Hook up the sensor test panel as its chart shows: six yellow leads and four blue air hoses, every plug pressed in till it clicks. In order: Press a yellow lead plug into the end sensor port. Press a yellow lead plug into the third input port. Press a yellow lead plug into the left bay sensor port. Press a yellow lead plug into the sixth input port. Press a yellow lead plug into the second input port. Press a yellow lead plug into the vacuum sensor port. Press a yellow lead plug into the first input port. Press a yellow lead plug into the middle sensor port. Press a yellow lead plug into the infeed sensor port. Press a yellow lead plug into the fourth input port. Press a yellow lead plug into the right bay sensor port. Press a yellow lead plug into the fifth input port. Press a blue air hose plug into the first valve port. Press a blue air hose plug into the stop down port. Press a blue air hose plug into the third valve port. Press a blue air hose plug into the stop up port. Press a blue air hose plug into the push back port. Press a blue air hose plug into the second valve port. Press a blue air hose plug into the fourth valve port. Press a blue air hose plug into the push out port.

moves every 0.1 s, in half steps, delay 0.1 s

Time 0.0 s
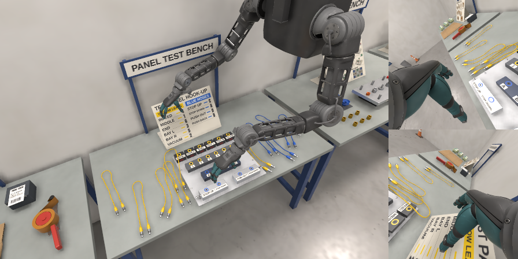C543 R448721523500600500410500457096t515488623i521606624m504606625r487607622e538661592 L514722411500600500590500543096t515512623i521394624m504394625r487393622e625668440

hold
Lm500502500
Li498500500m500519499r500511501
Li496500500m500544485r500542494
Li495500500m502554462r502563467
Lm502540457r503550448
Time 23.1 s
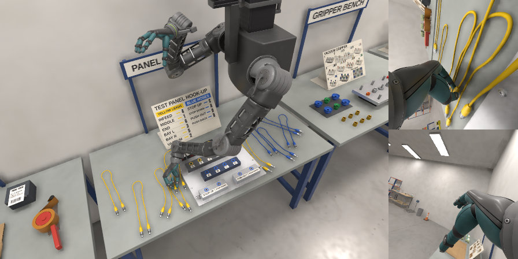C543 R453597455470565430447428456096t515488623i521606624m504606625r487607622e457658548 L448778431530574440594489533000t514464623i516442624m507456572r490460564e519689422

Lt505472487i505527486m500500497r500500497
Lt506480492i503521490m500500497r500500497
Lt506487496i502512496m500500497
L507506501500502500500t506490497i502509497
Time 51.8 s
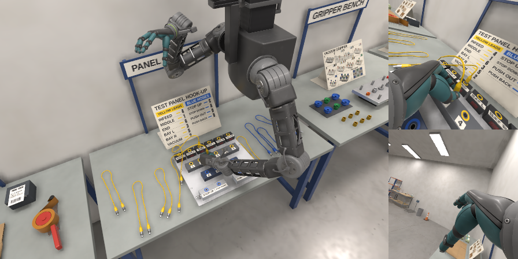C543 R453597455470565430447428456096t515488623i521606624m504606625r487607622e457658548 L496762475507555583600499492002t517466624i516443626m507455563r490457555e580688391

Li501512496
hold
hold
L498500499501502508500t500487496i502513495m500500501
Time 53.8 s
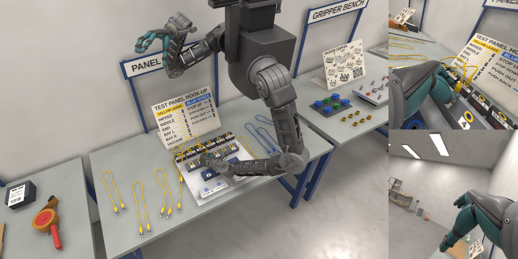C543 R453597455470565430447428456096t515488623i521606624m504606625r487607622e457658548 L495764475503553585599507492002t518466624i517443626m507455563r490457555e584691399

L503508500t499478492i504523490
Lt499475490i503526488
Lt500472488i505529486
Lt500469486i506531483
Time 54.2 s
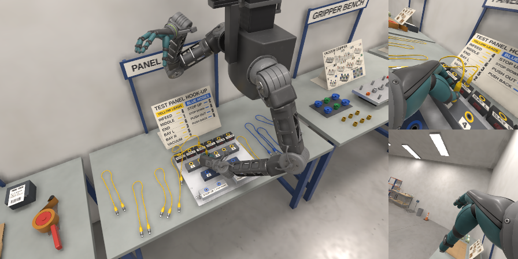C543 R453597455470565430447428456096t515488623i521606624m504606625r487607622e457658548 L495764475503553585599507492002t518466624i517443626m507455563r490457555e584692399

L503506500
L503498500t499472488i505529485
L503490500t499474489i505527487
L500486500t500475490i504526488
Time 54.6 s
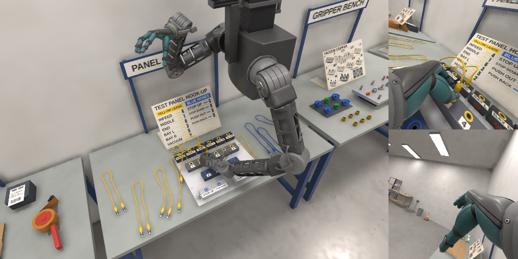C543 R453598455470565430447428456096t515488623i521606624m504606625r487607622e457658548 L496764475503553585599507492002t515466624i516443626m507455563r490457555e584691398

L497484500t500483494i503518493m500500499
Lt500489497i502512496
hold
Li502512496
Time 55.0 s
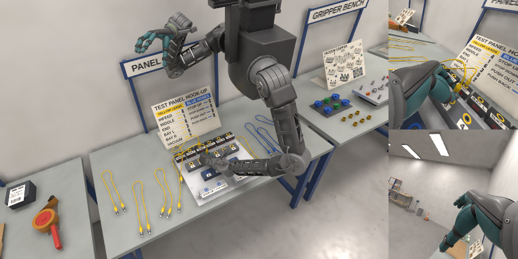C543 R453597455470565430447428456096t515488623i521606624m504606625r487607622e457658548 L496762475503553585599507492003t515467624i516443626m507455562r490457555e584690396

hold
L502500501501500498500t501486495i502514495m500500501
L504502501501500496500t502484495i503516494
L506506500501500493500
L503508500
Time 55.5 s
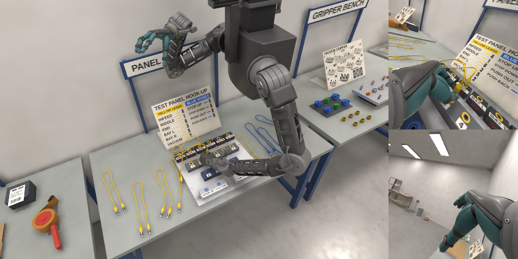C543 R453597455470565430447428456096t515488623i521606624m504606625r487607622e457658548 L496762475504553585600504492003t515466624i516443626m507455563r490457555e583690395

L500510500
L499512502
L500514500
hold
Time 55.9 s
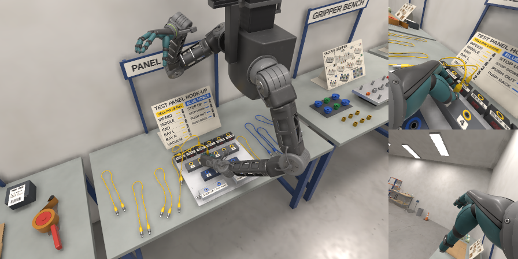C543 R453597455470565430447428456096t515488623i521606624m504606625r487607622e457658548 L496764475505552585600503492003t515466624i516443626m507455563r490457555e583690397

hold
L500502500t501480493i503520492
Lt502476490i504524489
L500504500501500498500t503471487i505529485
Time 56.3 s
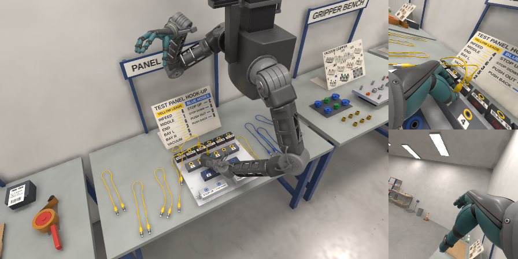C543 R453597455470565430447428456096t515488623i521606624m504606625r487607622e457658548 L496765475505553585600503492002t516466624i517443626m507455563r490457555e583691397

L500504500504500498500t503468485i505532483
L501506498504500501500t503466483i507535480
L504508498503500505500
L504510498502500507500
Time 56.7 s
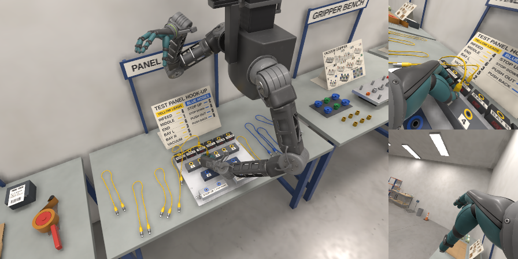C543 R453597455470565430447428456096t515488623i521606624m504606625r487607622e457658548 L497765475504550586600505492001t516465624i516443626m507455563r490457555e584692399

L507512498501500508500
L508516497501500508500
L510522495499500510500
L511526496
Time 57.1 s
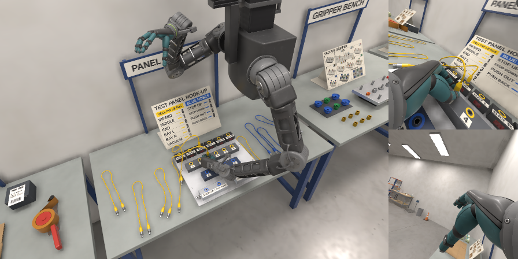C543 R453597455470565430447428456096t515488623i521606624m504606625r487607622e457658548 L497766474501549587599511493001t518465624i517442626m507455563r490457555e585693403

L511530496497500503500
L511528496
Lt498468484
L508506509498502493500t501479489i505529483
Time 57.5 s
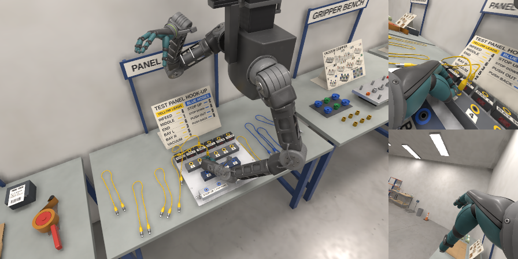C543 R453597454470565430447428456096t515488623i521606624m504606625r487607622e457658548 L497769472499549587599514493000t517454620i517448624m507455563r490457555e586694407

L502498513498500485500t500485493i504524487r500500501
L501496514t498508504i499496501m499501506r500502506
L501496514500502494500t498505504m499501511r500503511
Lt499501501i501505498r500502508
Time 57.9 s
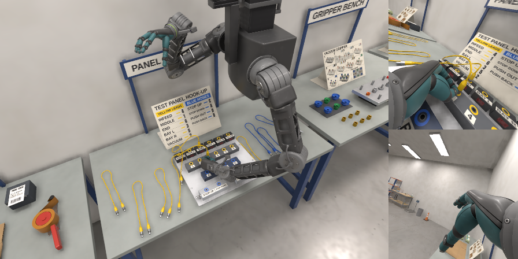C543 R453597454470565430447428456096t515488623i521606624m504606625r487607622e457658548 L497769473502550586600507493000t516457622i517445625m506456567r490459559e584693403

L502500510i501507498m500500503r500500503
L499500504500500500500t500499500i501508498
Lm500500498r500499500
Lr500499500
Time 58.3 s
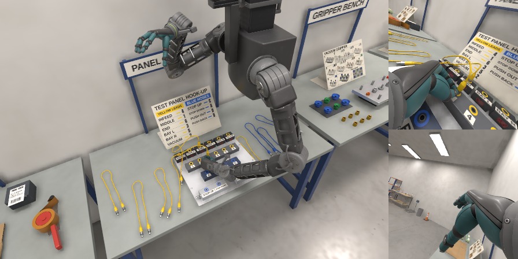C543 R453597455470565430447428456096t515488623i521606624m504606625r487607622e457658548 L497768473503551586600506493000t516458623i516446625m506456572r490460563e584693402

Li501507498m500500499r500499499
L500500503500500500500t500497499
hold
L502500501
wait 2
L500500506t500498499i501505498
L504502511503502500500t500504500i500498499m500500501r500501501
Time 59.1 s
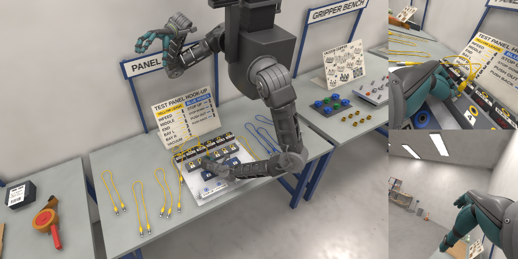C543 R453597455470565430447428456096t515488623i521606624m504606625r487607622e457658548 L496768473503551586600506493000t516458623i516447625m506456571r490459563e584693401

L504502514t499512501i499489500m500500502r500500502
Lt499515501i498486500m500500502r500500502
Lt499514501m500500502r500500502
Lt498511501r499500503
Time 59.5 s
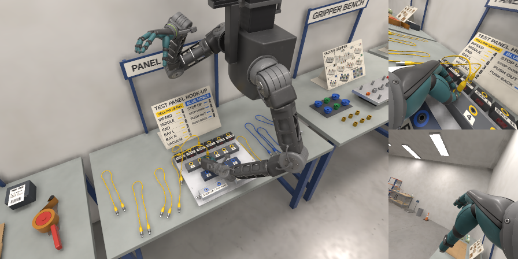C543 R453597454470565430447428456096t515488623i521606624m504606625r487607622e457658548 L497768473503551586600507493008t516469624i515436625m506456573r490460564e584693402

Lt498508501r499500503
hold
Lt497505500r500499502
Lt496504500r500499502
Lt496503500
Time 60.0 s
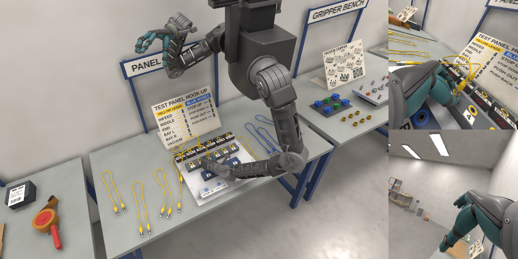C543 R453597454470565430447428456096t515488623i521606624m504606625r487607622e457658548 L497768473502551586600506494017t517476624i515433625m506456574r490461566e584693402

hold
Lt495501500
Lr499498502
Lt495500500
L499502513
Lt494500500
L498498514r500499501
L498490517501504498500t494499500
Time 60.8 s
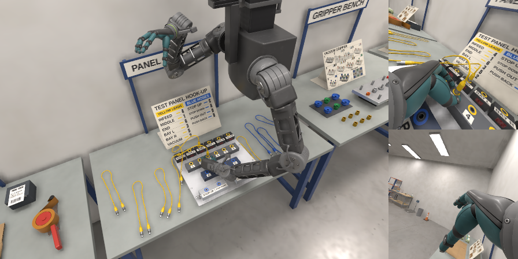C543 R453597454470565430447428456096t515488623i521606624m504606625r487607622e457658548 L497768473502550586600506494016t515475624i515433625m506456574r490459567e585692402

L498482517501504496500
L499480510500502494500t500499500r500500499
L498478506500500494500t503499500
L498478509501500493500t504499500r500501499
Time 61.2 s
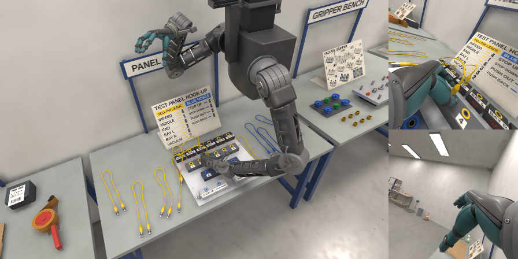C543 R453597455470565430447428456096t515488623i521606624m504606625r487607622e457658548 L497764476505550586600502492015t512474624i515433625m506456574r490459567e583691397

L498482509500500494500
hold
hold
hold
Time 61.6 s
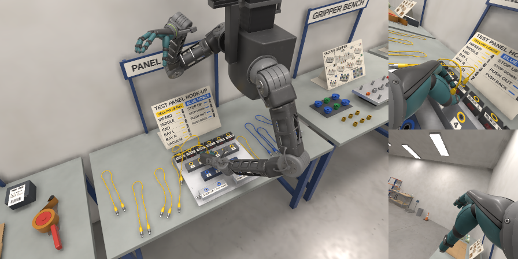C543 R453597455470565430447428456096t515488623i521606624m504606625r487607622e457658548 L497761477507550586600500492014t514474624i515433625m506456574r490460566e581689394

L498498496
L498496493
hold
hold
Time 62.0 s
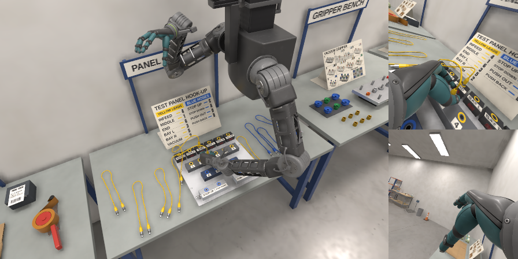C543 R453597455470565430447428456096t515488623i521606624m504606625r487607622e457658548 L497761476507550586600500492014t514474624i515433625m506456574r490460566e581689393

L500502500
hold
L500500500
hold
L500500500
L500504500
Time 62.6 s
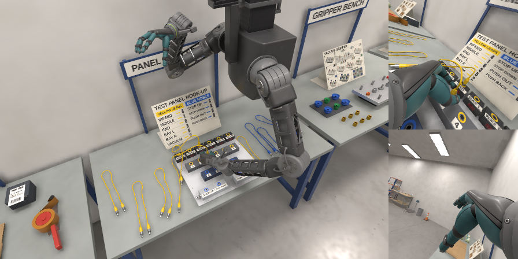C543 R453597455470565430447428456096t515488623i521606624m504606625r487607622e457658548 L497761476507550586600500492014t514474624i515433625m506456574r490460566e581689393

L498506499
hold
L500502500
L500502500
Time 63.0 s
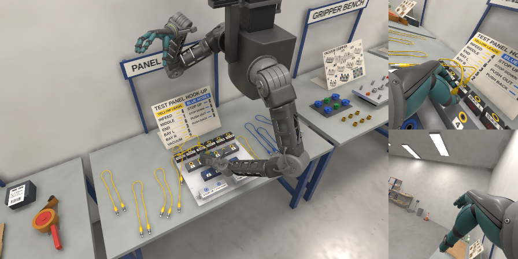C543 R453597455470565430447428456096t515488623i521606624m504606625r487607622e457658548 L496762476507550586600500493014t514474624i515433625m506456574r490460566e581689394

hold
hold
L501498498t500495500i500504500
L504498498
Li500504500
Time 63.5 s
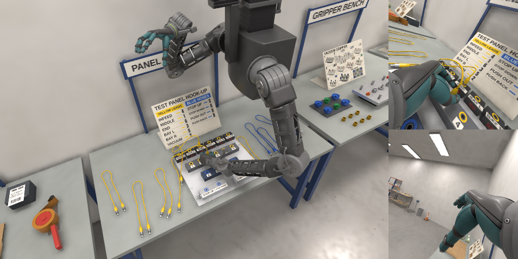C543 R453597455470565430447428456096t515488623i521606624m504606625r487607622e457658548 L497762476507550586600500492011t515471624i515435625m506456574r490460566e581689394

Lt500496500i500504500
Lt500496500i500504500
Lt500496500i500504500
Lt500496500i500504500
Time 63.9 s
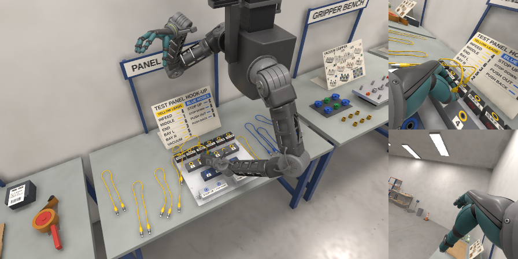C543 R453597455470565430447428456096t515488623i521606624m504606625r487607622e457658548 L497762476507550586600500492004t515467624i515439625m506456574r490460566e581689394

Lt501496499i501504499r500500499
Lt501487495i502513495m500500498r500500497
L500500500t503475489i504524489m500500497
L500500497t505466483i507532482m500500497r500500497
L501502496502500501500m500500497r500500497
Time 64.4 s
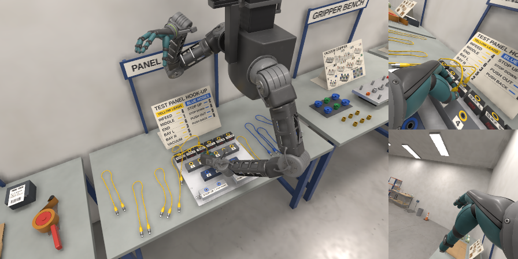C543 R453597455470565430447428456096t515488623i521606624m504606625r487607622e457658548 L497762476507550586600500493000t515464624i520442625m506456572r490460564e581689394

L504506495500500503500i503532482m500500497
L505514494499500504500t506470486i505529485m500500497r500500497
L508520494t507467484i506531483m500500497r500499497
L510522495499500502500m500500497
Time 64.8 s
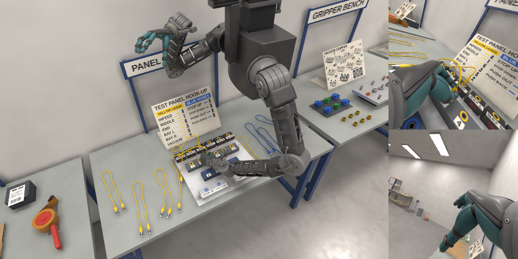C543 R453597455470565430447428456096t515488623i521606624m504606625r487607622e457658548 L497762475505550587600503492000t515464624i517442625m506456568r490460560e583690395

L511522494t505467483m500500497r500499497
L511524491i506532483m500500497
L509524492
Lt500468484m500499498r500499499
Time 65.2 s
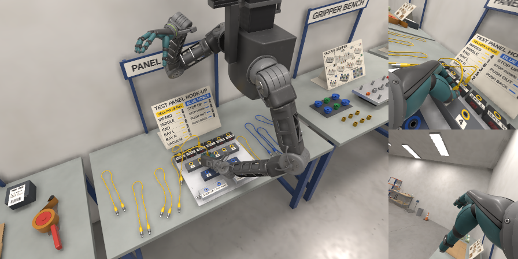C543 R453597455470565430447428456096t515488623i521606624m504606625r487607622e457658548 L497764475505549587600504492000t520463623i516441625m506456564r490458557e584691398

L508516497
L506508500
L502500501497500495500
L500500503498500493500t500468484r500499500
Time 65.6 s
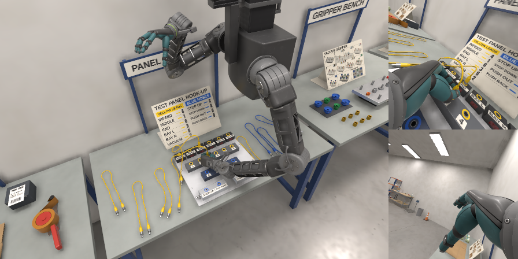C543 R453598455470565430447428456096t515488623i521606624m504606625r487607622e457658548 L497764475505550587600503492000t519463623i516441625m506455563r490458556e583690396

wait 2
Lt501475489i505526488
Lt500491497i501509497
Lt500501500i500499500
L503502500t500503500i500497500
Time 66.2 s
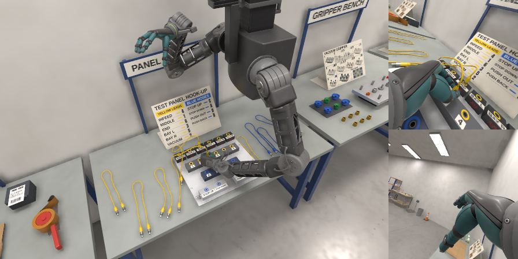C543 R453597455470565430447428456096t515488623i521606624m504606625r487607622e457658548 L497763475506550586600501492002t519464624i516440625m506455563r490457556e582690396

Lt500505500i500496500
Lt498509500i500493500m500502503r500502504
Lt497507501i499494500m500501503r500503506
Li499498500m500501507r500503507
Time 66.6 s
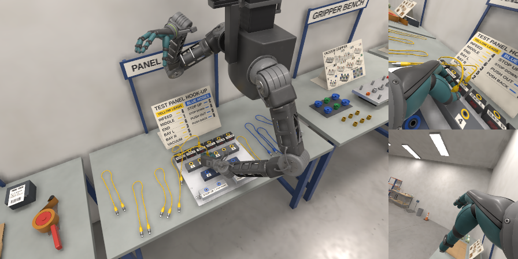C543 R453597455470565430447428456096t515488623i521606624m504606625r487607622e457658548 L497764475506550586600501492009t519469624i516435625m506456563r490457557e582690395

L498498499t498501500m500501507r500501505
L498484485t499500500i500501500m500502504r500500504
L495468469t499500500m500500503
L496462459e509474465
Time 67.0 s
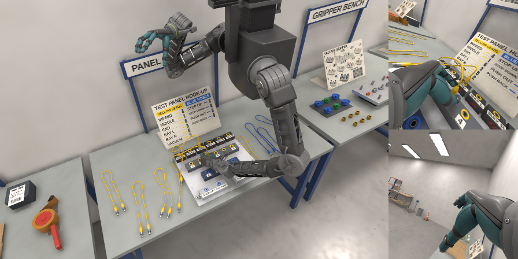C543 R453597455470565430447428456096t515488623i521606624m504606625r487607622e457658548 L497762474506550586600501492013t516473624i515432625m507458571r490460565e582689394

L497462460m500498503
L498464463m500499502
L496466459499498502500
L491474444492490503500
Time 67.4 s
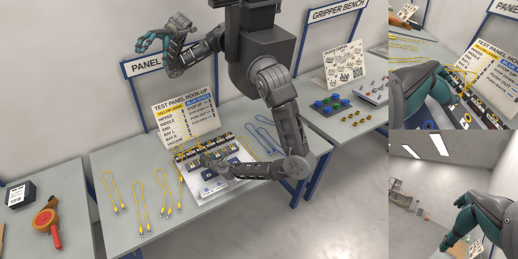C543 R453597455470565430447428456096t515488623i521606624m504606625r487607622e457658548 L496754466506550586600501492014t515474624i515432625m507457574r490460566e583683386

L488486431485480502500
L486490422480476504500
L486488419479476506500
L486484419476476506500
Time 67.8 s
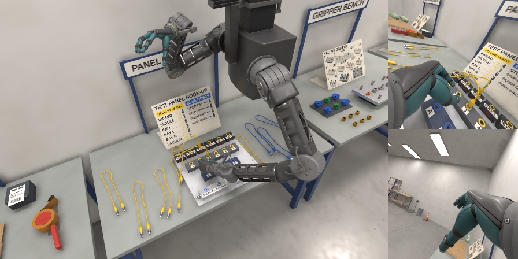C543 R453597455470565430447428456096t515488623i521606624m504606625r487607622e457658548 L493750451495559581600503504014t515474624i515432625m507457574r490460566e587676379

L486480419476476506500
L485472423476476509500
L484466427476478509500
L484462430476480509500e510456474
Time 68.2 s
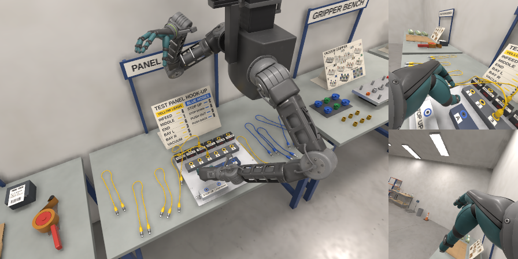C543 R453597455470565430447428456096t515488623i521606624m504606625r487607622e457658548 L489745431476572565597511522014t515474624i515432625m507457574r490460566e593664373

L481456430478480510500e507454474
L483450435478480513500e501452474
L480444438475482513500e498450475
L478436441474482515500e495450475
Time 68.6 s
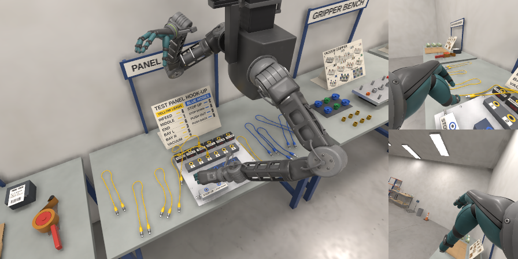C543 R453597455470565430447428456096t515488623i521606624m504606625r487607622e457658548 L486737418464579550592522532014t515474624i515432625m507457574r490460566e593656368

L477430448476482516500e491448474
L476424458477484517500e487450475
L475428468480486517500e483458480
L486456483488492511500e491474489
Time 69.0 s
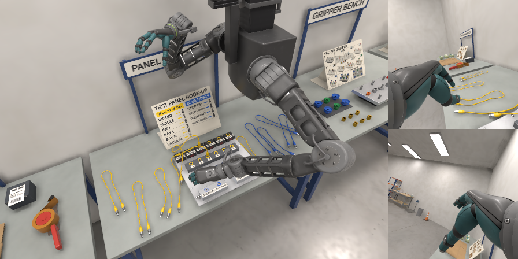C543 R453597455470565430447428456096t515488623i521606624m504606625r487607622e457658548 L480722405450581529584538538014t515474624i515432625m507457574r490460566e591645362

Le498494499
L500498500
hold
hold
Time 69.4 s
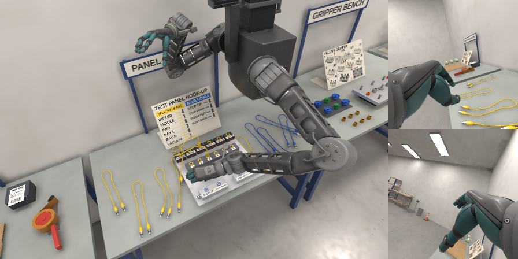C543 R453598455470565430447428456096t515488623i521606624m504606625r487607622e457658548 L478716403445580523581544539014t515474624i515432625m507457574r490460566e590641361

L490522499491496492500
L480542501482496484500
L475548507476496479500
L476548506474496475500
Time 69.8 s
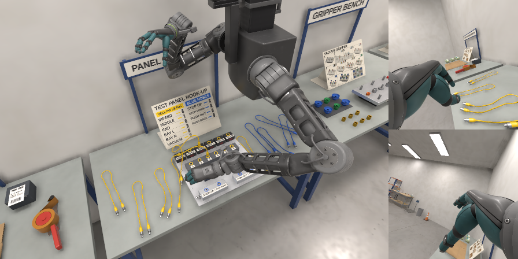C543 R453597455470565430447428456096t515488623i521606624m504606625r487607622e457658548 L476721402449584517582542538014t515474624i515432625m507457574r490460566e589647363

L478546504473498474500
L479544503471500475500
L478542504470500477500
L478542504469500478500
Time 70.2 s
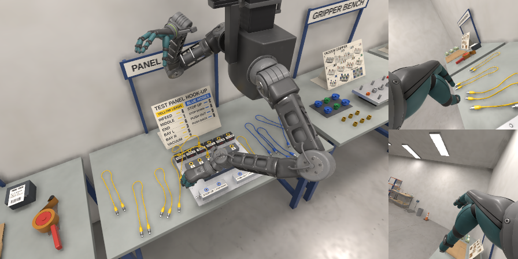C543 R453597455470565430447428456096t515488623i521606624m504606625r487607622e457658548 L471732403468594495589532531014t515474624i515432625m507457574r490460566e581664368

L478540507467502477500
L479538506467502477500
L481538507467502480500
L482538505469502481500e455542533
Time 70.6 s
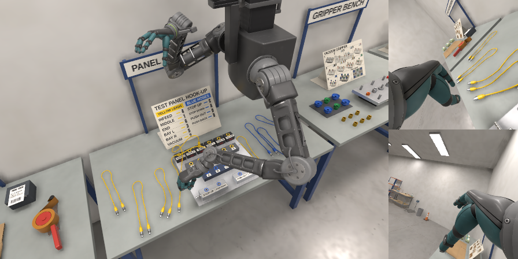C543 R453597455470565430447428456096t515488623i521606624m504606625r487607622e457658548 L468740403482595476594524524014t515474624i515432625m507457574r490460566e574674373

L485538505468504482500
L482538503466506481500
L483542504468506482500
L482542505466506484500
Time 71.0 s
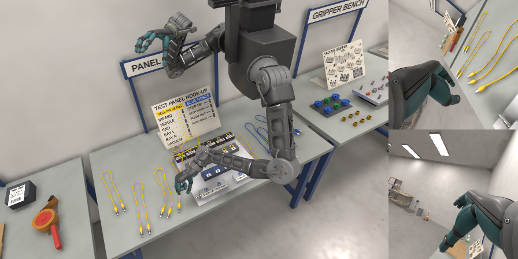C543 R453597455470565430447428456096t515488623i521606624m504606625r487607622e457658548 L464750403495587451598514515014t515474624i515432625m507457574r490460566e562684383

L482544505466506484500
L479546506468508485500
L479548503466508487500
L479550503466508487500
